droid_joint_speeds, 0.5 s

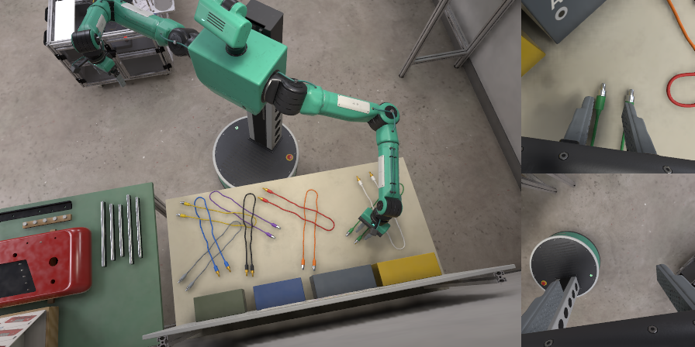R joints 45 89 -12 128 -69 115 -136, 347 -433 375, 0 0 -100, 0 -100 0, 110. L joints 121 125 -119 94 88 -69 -41, 298 755 86, 41 -8 -91, -20 -98 -1, 34. Torso joints 675. Base. Camera 729 568 1546, -28 -21 -94, -53 84 -3

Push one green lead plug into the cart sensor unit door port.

[0.00, 0.00, 0.00, 0.00, 0.00, 0.00, 0.00, 0.00, 0.04, -0.01, -0.12, -0.18, 0.07, 0.08, -0.19, 0.72, 0.000, 0.000, 0.000, 0.000]
